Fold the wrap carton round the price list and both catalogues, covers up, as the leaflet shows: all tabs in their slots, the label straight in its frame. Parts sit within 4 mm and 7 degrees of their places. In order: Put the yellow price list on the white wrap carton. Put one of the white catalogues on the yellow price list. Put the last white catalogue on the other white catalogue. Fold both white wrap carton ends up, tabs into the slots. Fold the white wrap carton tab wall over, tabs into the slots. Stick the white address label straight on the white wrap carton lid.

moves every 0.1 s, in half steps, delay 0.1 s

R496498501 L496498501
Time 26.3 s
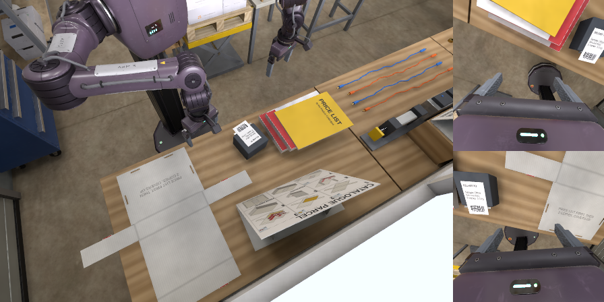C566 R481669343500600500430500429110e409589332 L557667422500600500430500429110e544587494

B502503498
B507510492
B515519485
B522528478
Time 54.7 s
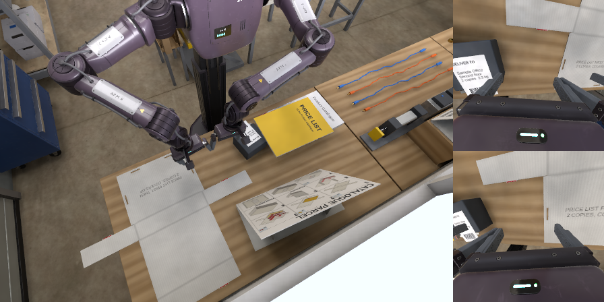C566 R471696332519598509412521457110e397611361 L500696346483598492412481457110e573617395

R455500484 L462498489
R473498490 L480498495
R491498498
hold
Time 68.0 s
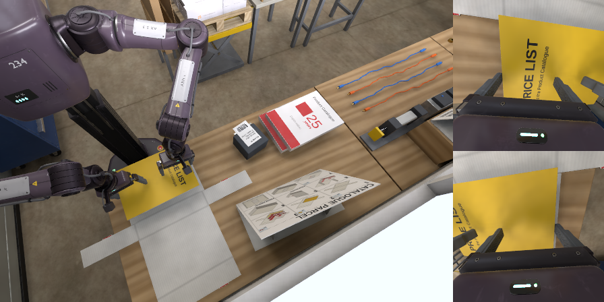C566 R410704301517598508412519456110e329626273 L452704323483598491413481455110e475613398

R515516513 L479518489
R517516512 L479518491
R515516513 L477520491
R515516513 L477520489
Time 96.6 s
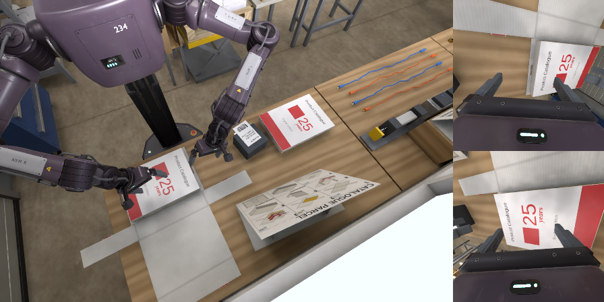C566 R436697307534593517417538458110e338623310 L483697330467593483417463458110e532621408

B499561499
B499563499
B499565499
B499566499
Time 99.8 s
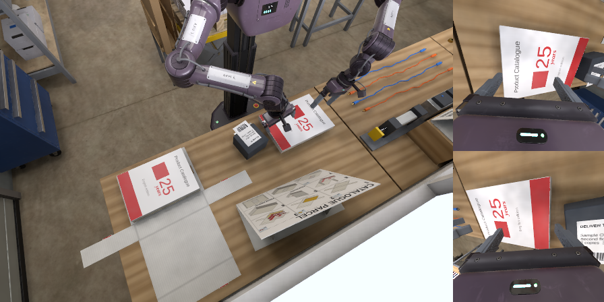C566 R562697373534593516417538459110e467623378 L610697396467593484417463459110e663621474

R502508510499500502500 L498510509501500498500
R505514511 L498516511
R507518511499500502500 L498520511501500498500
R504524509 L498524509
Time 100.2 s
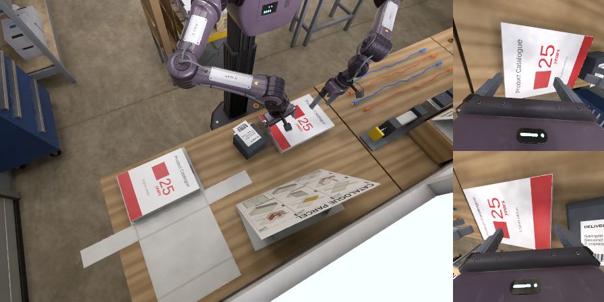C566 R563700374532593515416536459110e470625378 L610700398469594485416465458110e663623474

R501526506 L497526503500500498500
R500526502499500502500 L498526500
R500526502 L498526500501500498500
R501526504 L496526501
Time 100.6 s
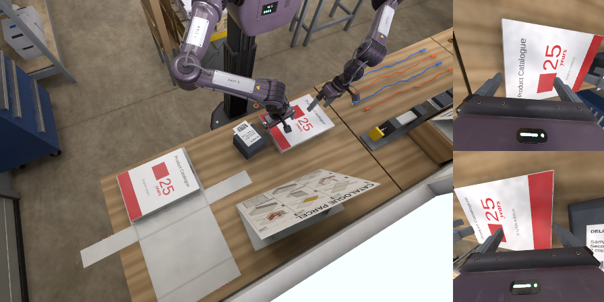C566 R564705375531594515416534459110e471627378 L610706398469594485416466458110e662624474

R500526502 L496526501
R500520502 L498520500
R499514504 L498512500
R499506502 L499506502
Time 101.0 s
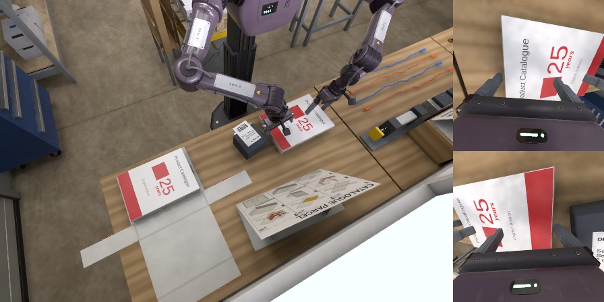C566 R564711375531594515416534459110e472629378 L609711397470594486416467458110e661627473

R500500502
R500498502
hold
L498498500
R505500503 L494498499
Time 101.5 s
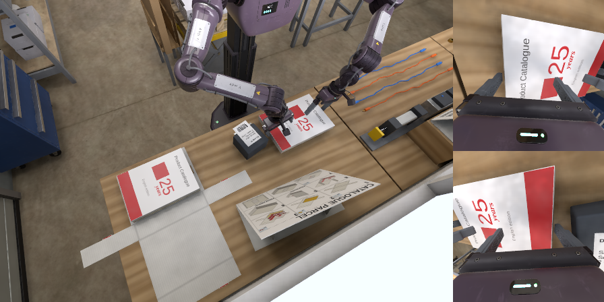C566 R565711375531594515416534459110e472630378 L609712398470594486416467458110e661627473

R510500506 L489498497
R511498510 L486498495
R513498511 L484498494
R518496514 L480498493
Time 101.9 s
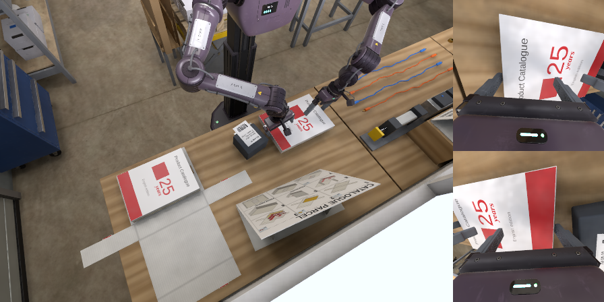C566 R565712375530594514415533459110e474630378 L608712397471595486415468458110e660628471

R522496515 L477496491
L475496490
R525494517 L473494490
L472494488
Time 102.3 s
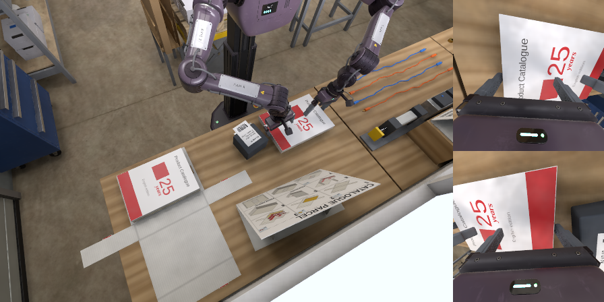C566 R566712375527595513414530458110e475630378 L608712397474596488415471457110e659628470

R527492516 L470494489
hold
hold
R527490518 L470490489
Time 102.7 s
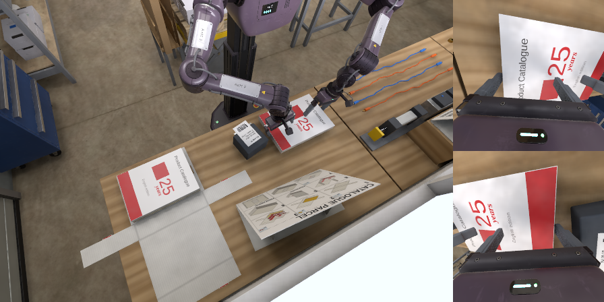C566 R566712375526596513414529458110e476630378 L608712397475596488414472457110e659628469

R527486518 L470486489
R527478518 L470480487
R527470516 L468472487
R527468518 L468466487
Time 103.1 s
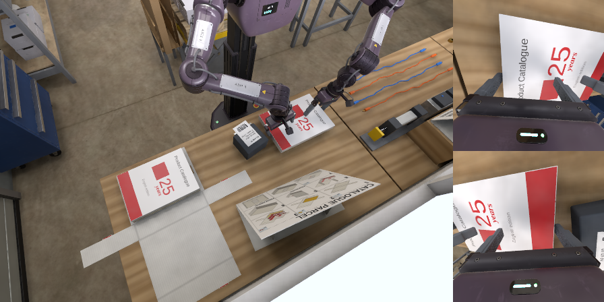C566 R566711375526596513414529458110e476630377 L608711397474596488414472457110e659627469

R527468518 L469466489
R529466516 L470468487
R529466516 L470468487
R529468516 L470468487
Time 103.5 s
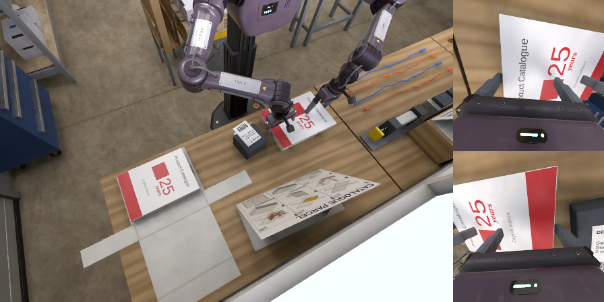C566 R565707376526596513414529458110e475628377 L608707397474596488414472457110e660626469

R529468516 L470468487
R527466516 L468468487
R527466516 L468468487
R529468516 L470466487
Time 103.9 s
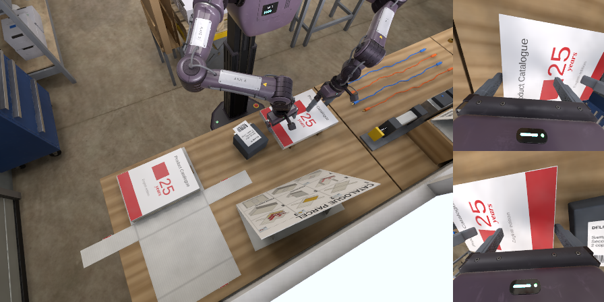C566 R565702376526596513414529458110e475627377 L608702397474596489414472457110e660624469

R529468516 L470466487
R527466518 L470468489
R527466518 L470470489
R527468516 L470468487
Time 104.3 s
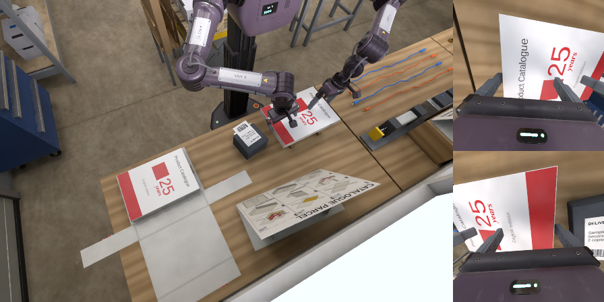C566 R565698376526596513414529458110e475625376 L608698397475596488414472457110e661623469

R526468514 L470466487
R528470514 L472470486
R527474516 L472474488
R527478516 L470480489
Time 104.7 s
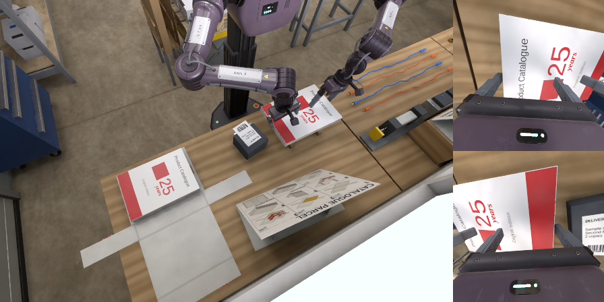C566 R566694375526596513414529458110e475624376 L608694397474596488414472457110e661621469

hold
hold
hold
B500499500
B500495500
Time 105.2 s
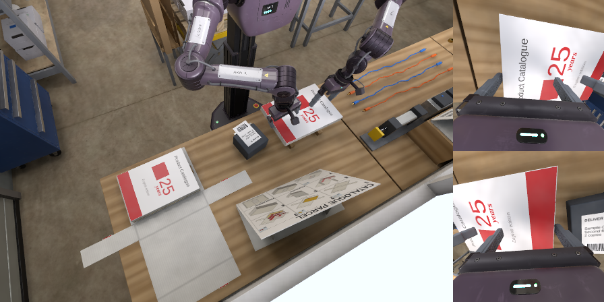C566 R565693375526596513414529458110e475623376 L608693397474596488414472457110e661621469

L470488489 B500489500
R522488515 B500483500
B499478500
R520488514 B499473500
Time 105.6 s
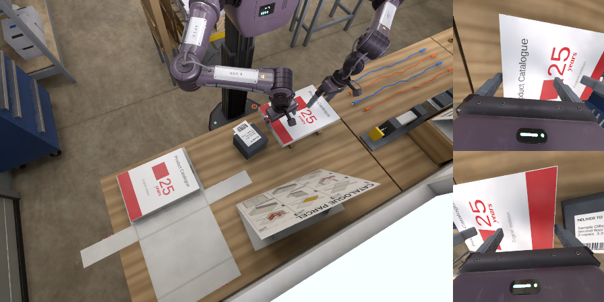C566 R561693373526596513414529458110e471623374 L604693395474596488414472457110e657621467

B499467500
B499463500
B499459500
B499454500
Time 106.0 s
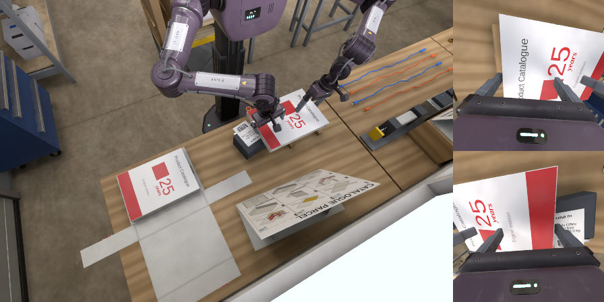C566 R547693367526596513414529458110e458623368 L590693388474596488414472457110e644621462

B499450501
B499447501
B499444500
B499441500
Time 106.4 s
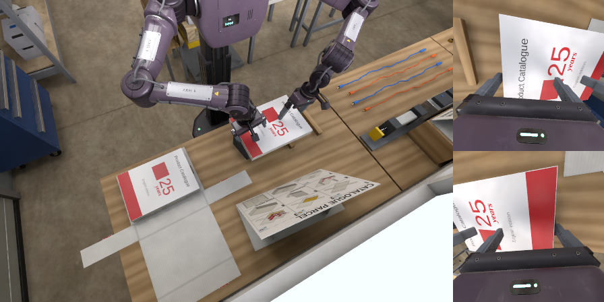C566 R526693357526596513414529458110e438623359 L569693379474596488414472457110e625621452

B498438500
B498436500
B498435500
B499434501
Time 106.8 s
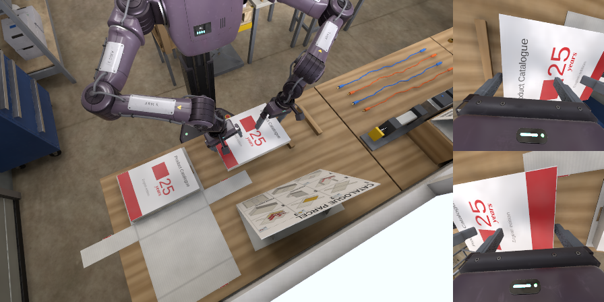C566 R501693346526596513414529458110e413623347 L544693367474596488414472457110e600621441

B499434501
B499434500
B498434500
B498435501
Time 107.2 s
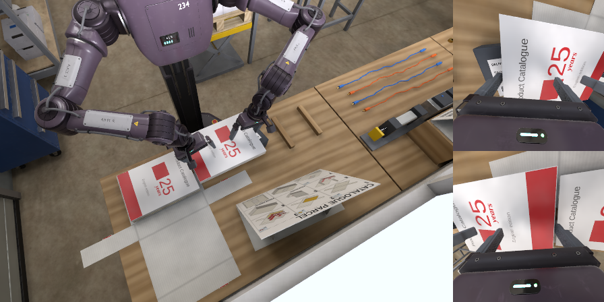C566 R474693333526596513414529458110e387623334 L517693354474596488414472456110e573621428

B498436501
B499438500
B499441500
B499444500
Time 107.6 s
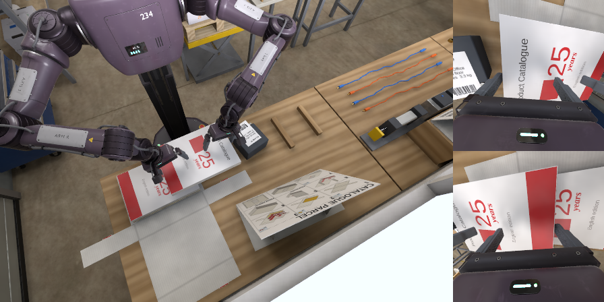C566 R448693321526596513414529458110e361623322 L491693342475596488415472456110e547621417

B499447500
B499450501
B499454501
B499458500
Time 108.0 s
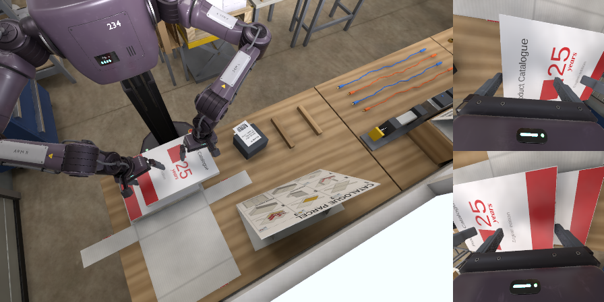C566 R427693311526596513414529458110e339623312 L470693332475596488415472456110e525621406

B499463500
B499468500
B499473500
B499478500
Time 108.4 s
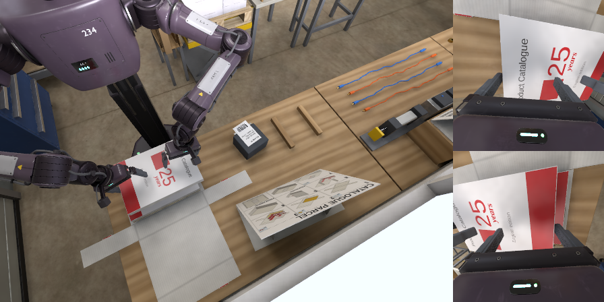C566 R413693304526596513414529458110e324623304 L455693326475596488415472456110e510621399

B500483500
B500489500
B500495500
hold
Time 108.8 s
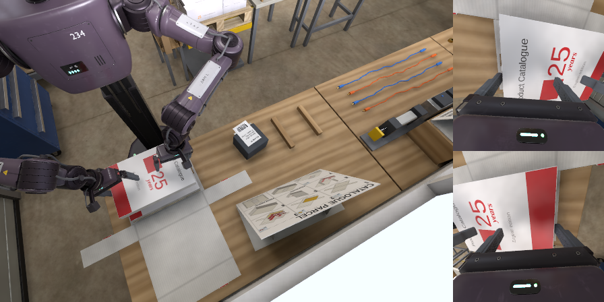C566 R407693301526596513414529458110e317623301 L449693323475596488415472456110e503621396

hold
hold
hold
hold
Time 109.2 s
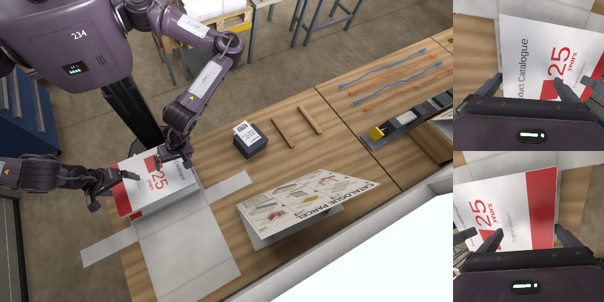C566 R408693302526596513414529458110e317623301 L450693323474596488415472456110e502621396

R524488515
R524492515 L472492488
R526498514 L475498490
R526504514 L475504490
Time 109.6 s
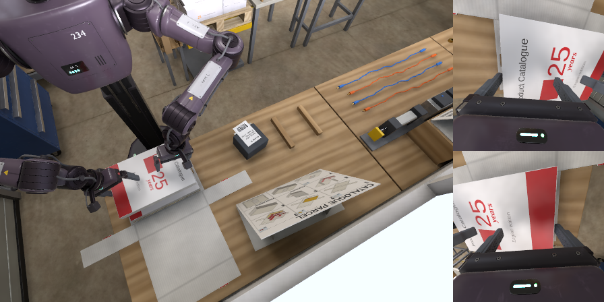C566 R407694301526596513414529458110e316623301 L450694323474596488415472456110e502621396

R526506512 L474508488
R524508513 L474510488
R526508512 L474508488
R526508512 L476508487
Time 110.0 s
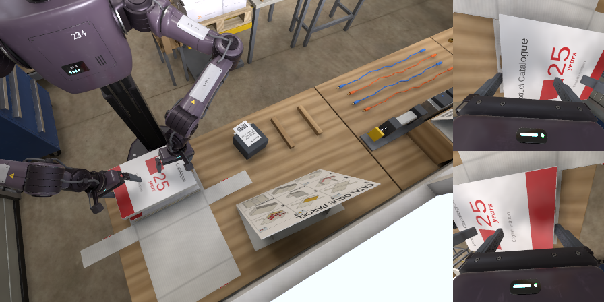C566 R408698301526595514414530458110e317625301 L450698323474596488415471456110e502623396

R526508512 L476508487
R526508514 L476510487
R524508515 L474510488
R524508513 L474508488
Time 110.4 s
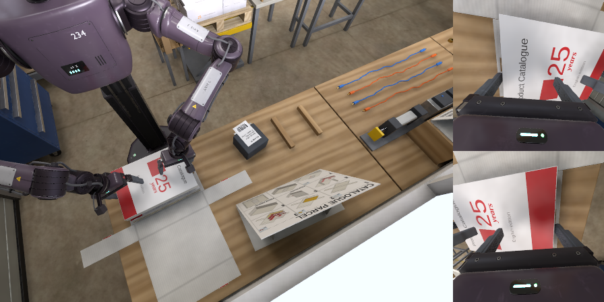C566 R408703301527595514414530458110e317627302 L451703322474596488415471456110e502625396

R526508512 L474508488
R526504514 L474504488
R526498514 L474498488
hold
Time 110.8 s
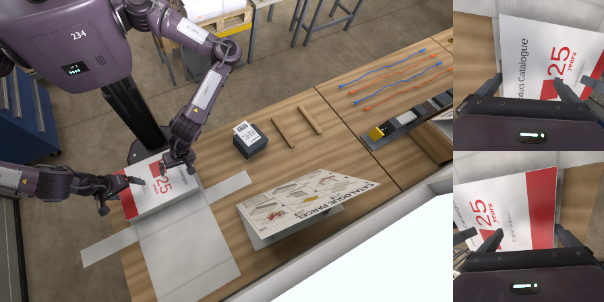C566 R408707300527595514414530458110e318629302 L451707322474596488415471456110e501626396

hold
R524488515
R522488513 L475490490
R519490512 L480490493
R517490510 L482490494
R515492511 L482492494494500508500
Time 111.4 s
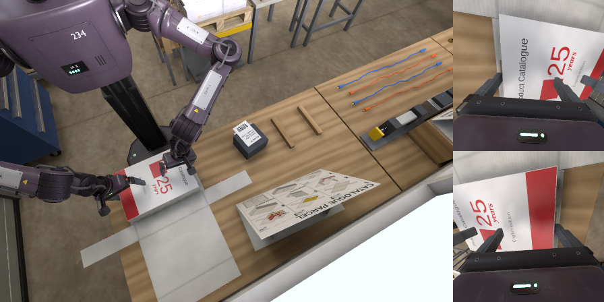C566 R408707300527595514415530458110e318629302 L451707322473596488415471456110e501627396

R515494511 L484494496
R515494511 L484494496
R513494509 L484494494
R513494509 L484496494
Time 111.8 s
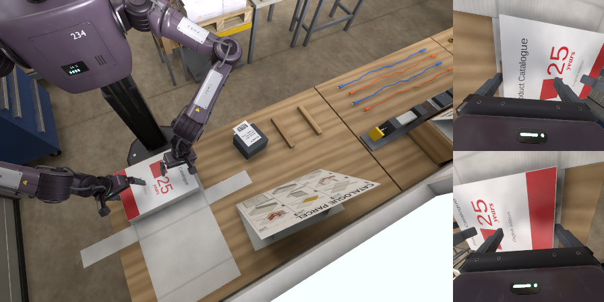C566 R409708300528595514415532458110e317630303 L451708322472595487415469457110e501627397

R512494507
L486496495
hold
hold
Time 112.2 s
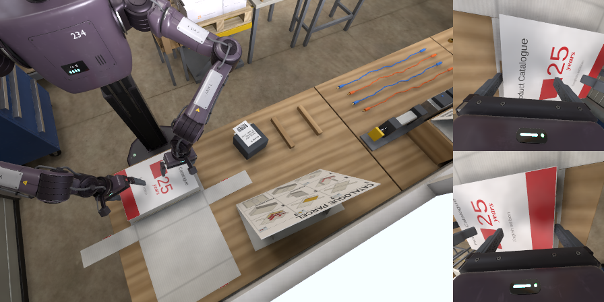C566 R408708300529595514415532458110e317630303 L451708322472595486415469457110e501627397

R510494508 L489496497
R508494506 L491496498
R505492505 L494494499
R500492502 L498494500
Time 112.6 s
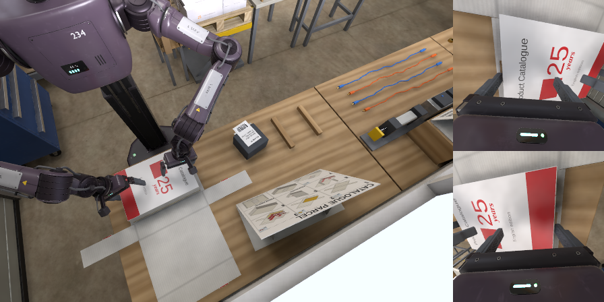C566 R408708300529595514415533458110e317630303 L451708322472595486415468457110e501627398

R496488501 L503490503
R489484498 L508486506
R484480492 L514480507
R483476488 L518476506
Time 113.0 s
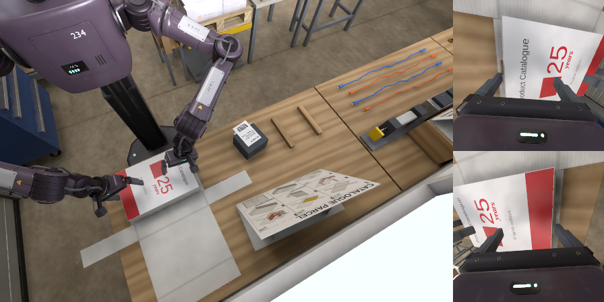C566 R407706300531594515416534458110e315629303 L453706323470594485416467457110e502627399

R484484485498494500500 L519482503500506498500
R486496483496486501500 L521494501499514496500
R484500475496480501500 L531500499499522496500
R478502468495474503496 L539500499499526494496
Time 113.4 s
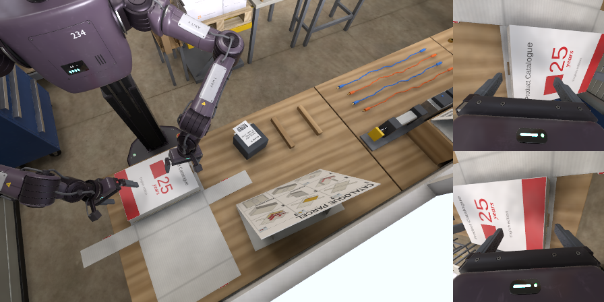C566 R404703296530594515419533452110e313627303 L458703323471595487412468464110e503624401

R475502467493470504500 L543500498498528492500
R475500467492470502494 L543502500498530492494
R473500467492472502500e510478491 L541502500497530495500
R473502465493472504500e514468488 L541500500497528495500e498480482
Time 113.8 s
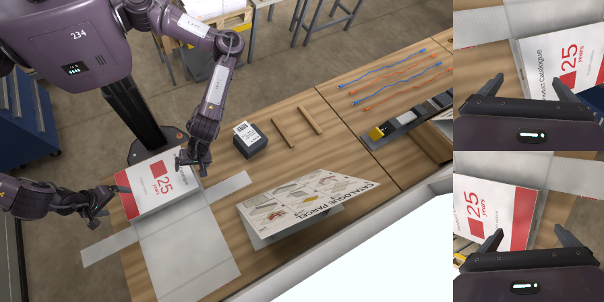C566 R399704288524596517432529433104e314624302 L467704322473596492405472485104e503622399

R475500465493472504500e518472489 L543500500498528492500e499468478
R475500465492472502497e518476491 L545500497498530492497e498468476
R475502465492470502500e517480492 L545500497498530492500e494478477
R475500465492470502500e519484493 L543500498498528492500e495486479
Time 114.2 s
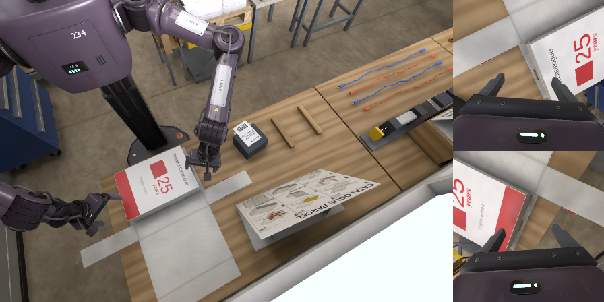C566 R393704279518597516448524418101e316618300 L477704322476597496403476508101e503616396

R475500467493472504500e521480493 L541502498498528492500
R475500467493472504497e525476492 L543502498498528492497
R475500467492472502500e521482493 L543502500498528492500
R475500467492472502500 L543500500496530493500e493476479
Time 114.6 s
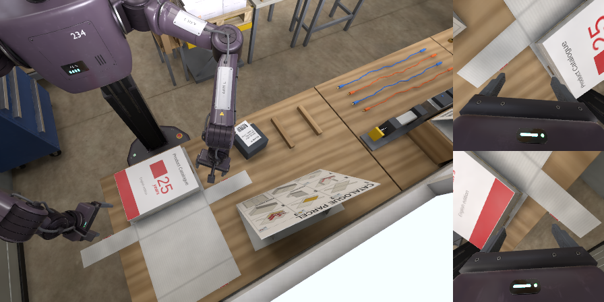C566 R388705271513598514467518407098e319613299 L487705321481598499406482529098e502613392

R475502467492472502500 L541498500496530493500
R475502465492472502497 L543498498498528492497
R475500465493472504500 L543500500498528492500
R475502465493470504500 L543500500498528492500
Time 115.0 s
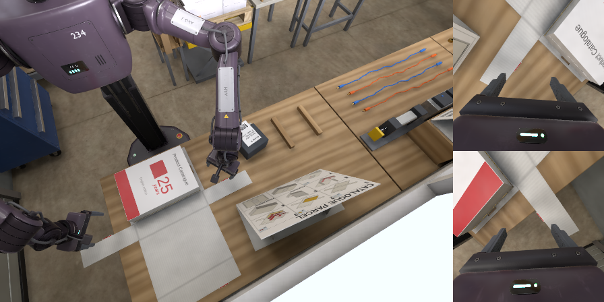C566 R382706263509599511489512401095e321611298 L497705320486599501415488550095e501609389

R477500464492470502500 L543500498498528492500
R475500465492472502497 L543500498498530492497
R475502465492472502500 L543500498498530492500
R475500465492472502500 L543500498496528493500
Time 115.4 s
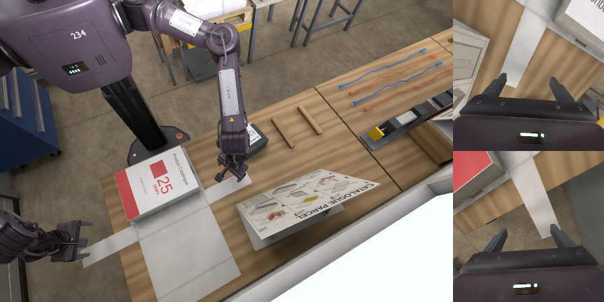C566 R377706254505600508511507401092e324609297 L507706319492600502428493569092e500608386

R475498465493472504500 L543500498496528493500
R476498463493472504496 L543500498498528492496
R477500464492472502500 L543500498498528492500
R476506469492472502500 L540504496499528494500
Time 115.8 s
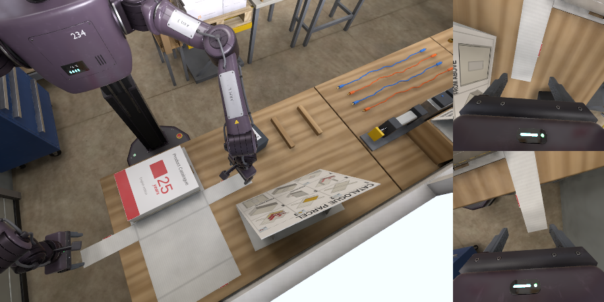C566 R372706246501600503533502406088e327608297 L517706318498600501445497583088e498607383

R483528480494482501500 L526528498499520496500
R492550492498492500500 L511552502499510496500
R496554499 L503554503
R499540502498498500500 L500540502
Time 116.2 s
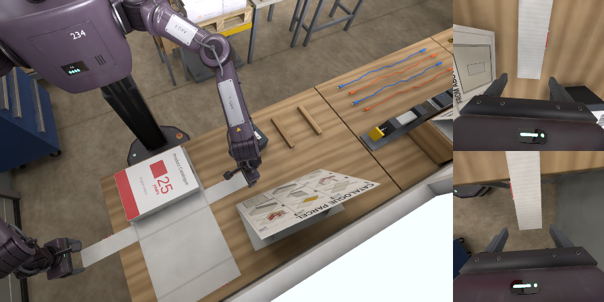C566 R369714241500600501544500410088e330611297 L522714317500600501456499590088e496611379

R499520504 L499520504
hold
R497498505
hold
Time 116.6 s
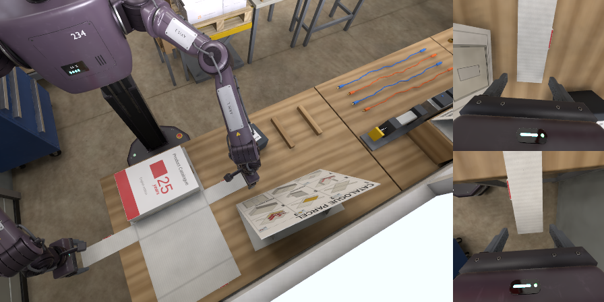C566 R369719241500600500545500411088e331615297 L523718317501600501455500590088e494614378

hold
hold
L497498505
hold
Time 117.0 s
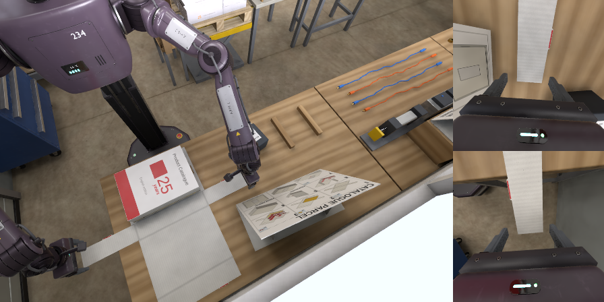C566 R369719241500600500544500410088e331615297 L523718317501600501455500589088e494614378

L497498505
hold
R499498502
hold
R499500504 L497500505
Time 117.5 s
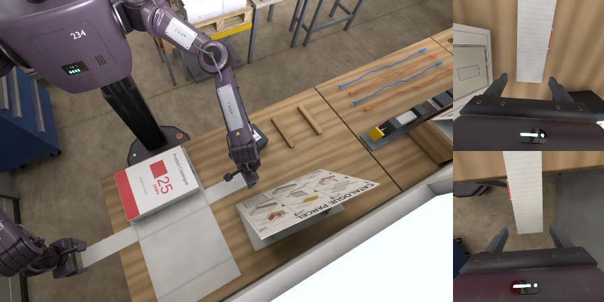C566 R369719241500600500544500410088e331615297 L523718317501600501455500589088e494614378

R499506504 L497504505
R499512502500500500495 L498510507498500500495
R499516502 L498516507
R500518500500500500492 L498518507498498500492
